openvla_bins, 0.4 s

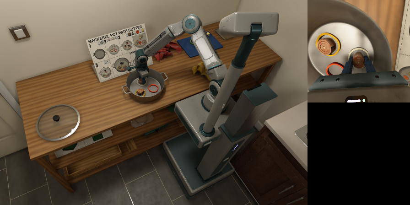R -83 -155 1558, -3 58 81, -45 -73 51, 34. Base. Camera 1207, 3 -58 -81

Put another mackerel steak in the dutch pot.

128 130 131 128 128 128 76 128 128 128
